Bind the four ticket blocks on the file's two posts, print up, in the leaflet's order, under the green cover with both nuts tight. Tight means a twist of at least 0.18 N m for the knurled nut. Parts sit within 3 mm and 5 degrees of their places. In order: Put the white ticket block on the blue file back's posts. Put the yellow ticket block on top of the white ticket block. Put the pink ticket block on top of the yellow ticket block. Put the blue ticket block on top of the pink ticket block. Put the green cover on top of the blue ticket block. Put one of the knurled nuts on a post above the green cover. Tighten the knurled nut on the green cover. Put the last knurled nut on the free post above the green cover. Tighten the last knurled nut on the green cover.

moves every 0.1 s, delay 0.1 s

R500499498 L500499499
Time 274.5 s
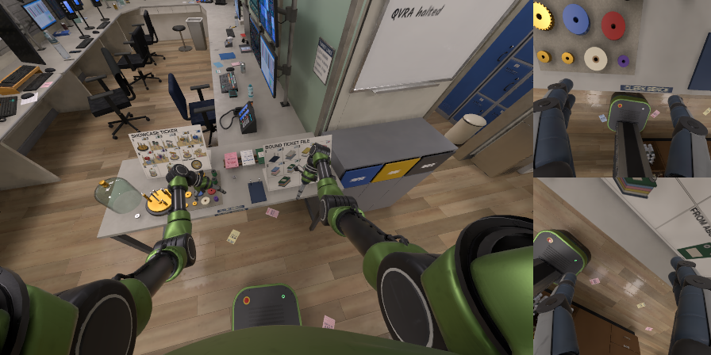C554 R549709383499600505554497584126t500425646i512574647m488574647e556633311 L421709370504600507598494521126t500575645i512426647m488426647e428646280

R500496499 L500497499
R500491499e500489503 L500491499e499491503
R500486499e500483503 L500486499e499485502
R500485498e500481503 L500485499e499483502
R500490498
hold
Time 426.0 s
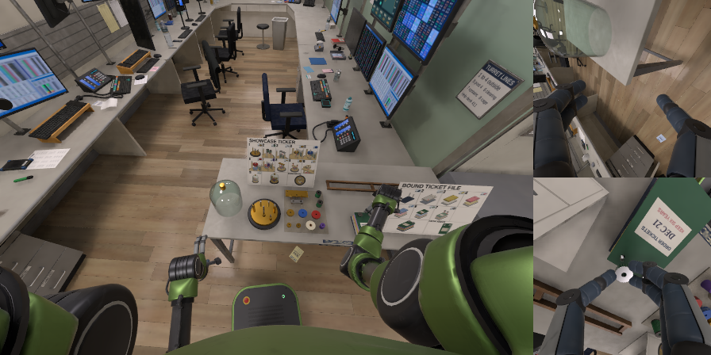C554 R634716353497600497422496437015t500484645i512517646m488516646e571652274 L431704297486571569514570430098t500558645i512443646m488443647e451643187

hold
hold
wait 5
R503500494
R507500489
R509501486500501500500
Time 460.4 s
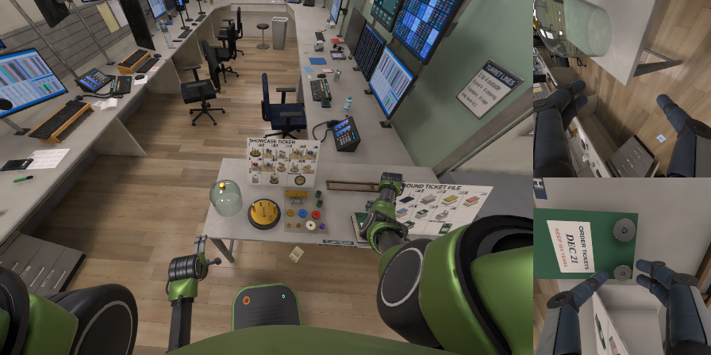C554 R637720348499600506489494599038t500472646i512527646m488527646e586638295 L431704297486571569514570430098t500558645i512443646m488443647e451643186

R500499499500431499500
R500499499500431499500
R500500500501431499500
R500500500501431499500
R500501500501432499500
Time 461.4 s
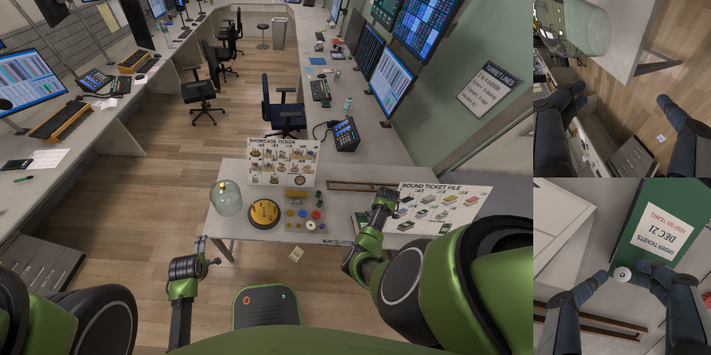C554 R637720349495600497411494454038t500472646i512527646m488527646e572652274 L431704297486571569514570430098t500558645i512443646m488443647e451643187

R499500499
hold
hold
hold
R499499499500501500500t500504500i500496500m500497500
R499499499500502500500t500512500i500488500m500489500
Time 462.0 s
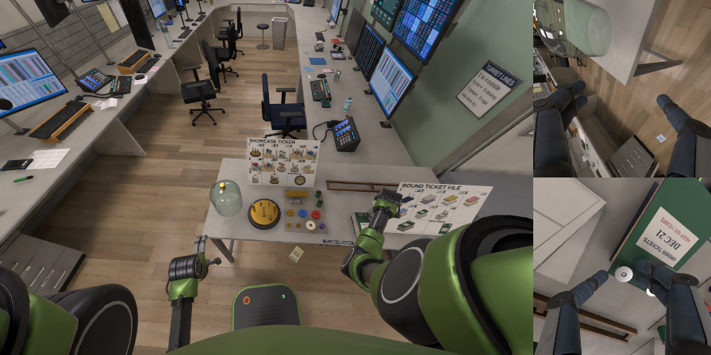C554 R637720349496600498419496442038t500472646i512527646m488527646e572652273 L431704297486571569514570430098t500558645i512443646m488443647e451643187

R499499499500503500500t500512500
R499499499500505500500t500511500i500488500m500489500
R499499499500516500500i500495500m500496500
R499499498499530500500t500505498i500496499m500498499
R499500498499546500500t500515493i500490495m500490496
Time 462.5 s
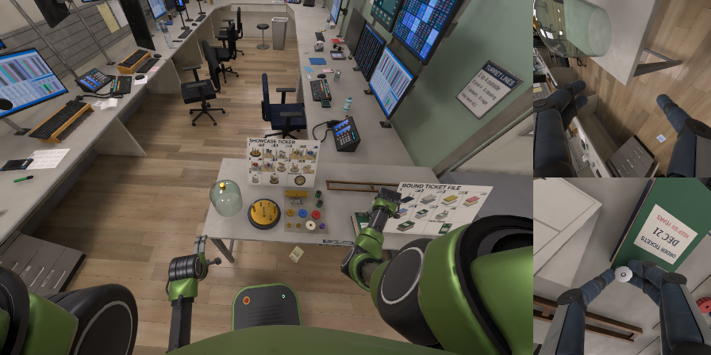C554 R637720349496600498415495448018t500482647i512517647m488517647e572652274 L431704297486571569514570430098t500558645i512443646m488443647e451643187

R499500498499558500500t500524487i500483492m500483493
R499500498500565499500t500527485i500481491m500482492
R498499497500568499500t500526487
R498499497500569499500i500481492m500482493
R498499498499569500500
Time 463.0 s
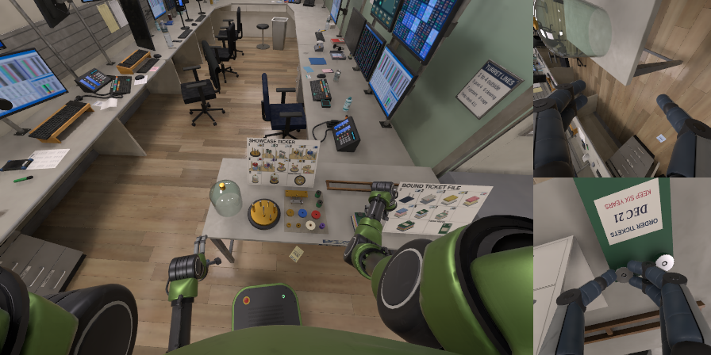C554 R637721349495600502403495522014t500484644i512516646m488516646e575649281 L431704297486571569513570430098t500558645i512443646m488443647e451643187

R497499498499569500500
R497499499499568500500
R497499499499568500500
R497498499499568501500
R497498499499569501500
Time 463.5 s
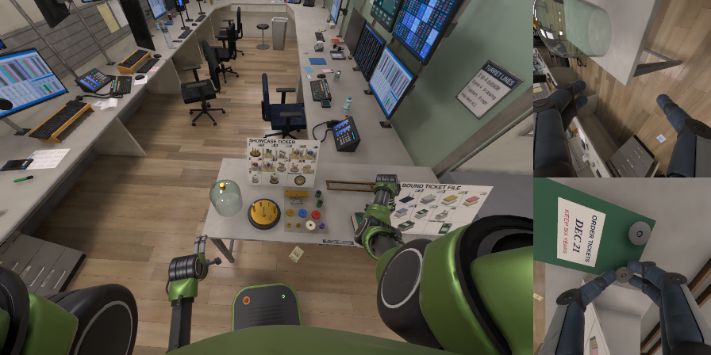C554 R637721349499600505463495593014t500484645i512515646m488516646e584640294 L431704297486571569514570430098t500558645i512443646m488443647e451643187

R497499500499569501500
R497499500499569501500
R498498500500569501500
R498499500501569501500
R498498501501569501500
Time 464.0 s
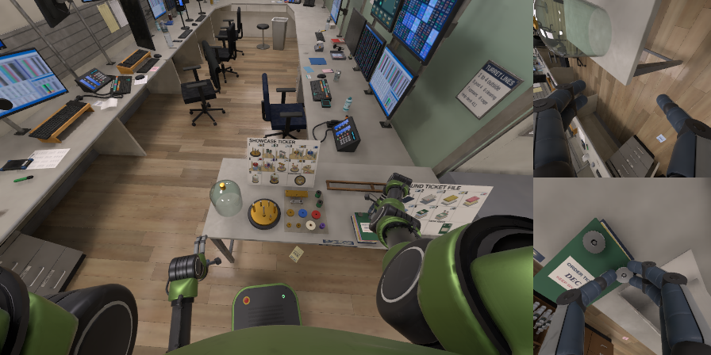C554 R636721349504600503563495577014t500485644i512516646m488516646e594631299 L431704297486571569514570430098t500558645i512443646m488443647e451643187

R499499501501569501500
R499499501501569501500
R499498501501569501500
R499498501501569501500
R500499501501569501500
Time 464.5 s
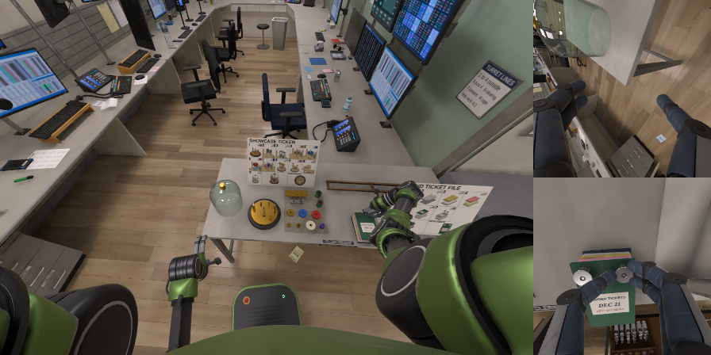C554 R636721349506600499600494501014t500485644i512516646m488516646e594637291 L431704297486571569514570430098t500558645i512443646m488443647e451643187

R500499500501565500500
R500498500502547500500
R499498499502526500500
Rt500524489m500481492
hold
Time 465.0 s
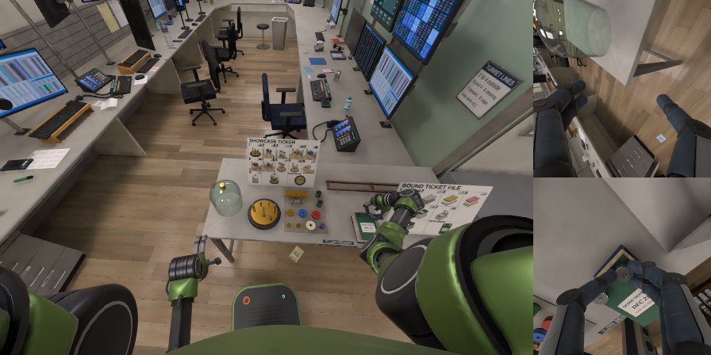C554 R636721349503600496571495429014t500485644i512516646m488516646e586645281 L431704297486571569513570430098t500558645i512443646m488443647e451643187

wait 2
R499498499t500513495i500490496m500490496
R499497499500498500500t500500499i500499500m500499500
R499496498500486500500t500499500i500501500m500501500
R499496498500472500500t500497500i500502500m500503500
R499496498500455500500t500497500i500503500m500504500
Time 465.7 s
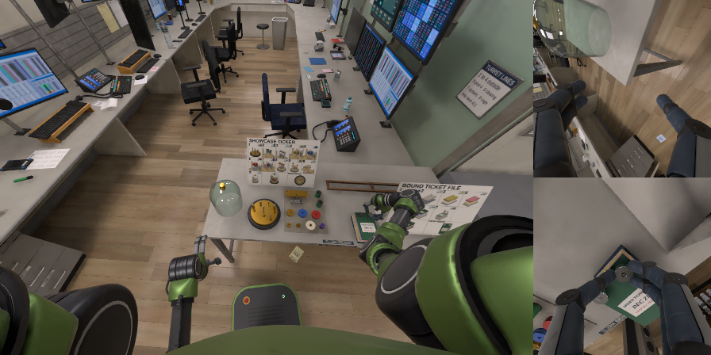C554 R636720349503600497571496430016t500483645i512517647m488517646e586645281 L431704297486571569514570430098t500558645i512443646m488443647e451643187

R498496498500444500500t500492500i500508500m500508500
R498497498500437500500t500490500i500510500m500509500
R498497498500435500500t500492500i500507500m500507500
R499498498500434501500t500496500
R499499498500434501500
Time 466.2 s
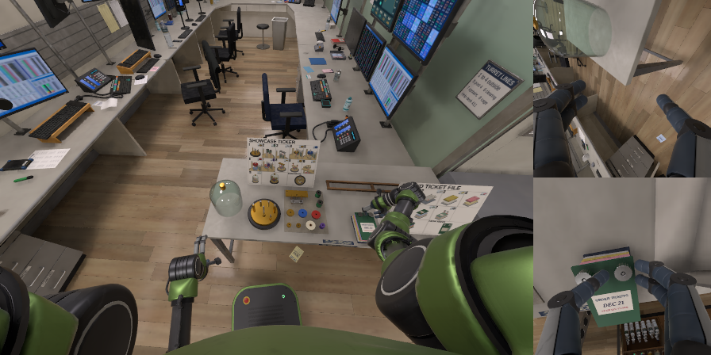C554 R636720349505600500599495490034t500474645i512525647m488525646e593638290 L431704297486571569513570430098t500558645i512443646m488443647e451643187

R499499498499434501500
R499500498499434500500
R499499498499434500500
R499500498500438500500
R499499498500455500500
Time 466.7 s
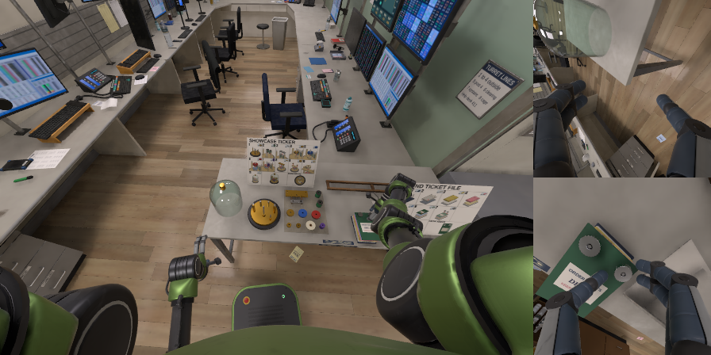C554 R636720349503600504559495580039t500471645i512527647m488527646e594631299 L431704297486571569514570430098t500558645i512443646m488443647e451643187

R499499498500475500500
hold
hold
hold
hold
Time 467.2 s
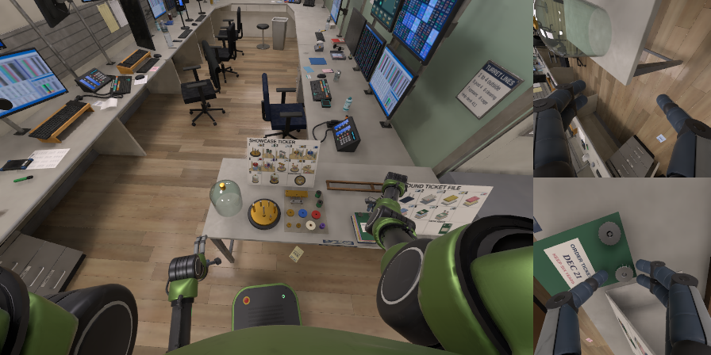C554 R636720348500600504523496597039t500471645i512527647m488527646e591633299 L431704297486571569514570430098t500558645i512443646m488443647e451643187

R500499499500500499500t500508500i500491500m500492500
R501499499t500511500i500488500m500488500
R501500499500501499500t500511500i500488500
Rt500505500i500499499m500496500
R500500499500503500500t500506498i500494498m500496499
R499500498500506500500t500517492i500486494m500488495
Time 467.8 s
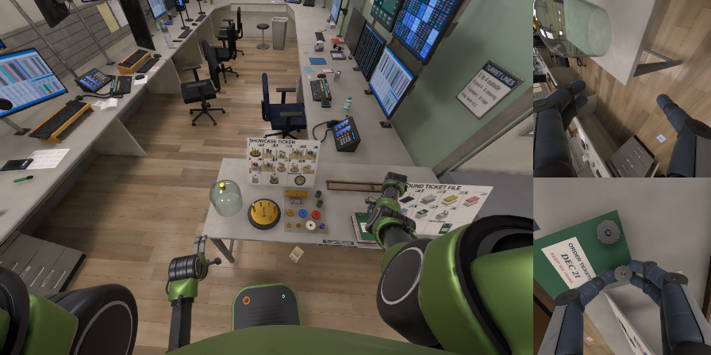C554 R637720348501600504524496597019t500481646i512518647m488517647e591632299 L431704297486571569514570430098t500558645i512443646m488443647e451643187

R499500499500515500500t500526486i500477491m500480491
R498499499500523500500t500526486i500477490m500481491
R499499499500530500500t500521490i500480492m500485494
R499499499500532500500t500520491
R499498499500533500500t500522489i500479491m500483493
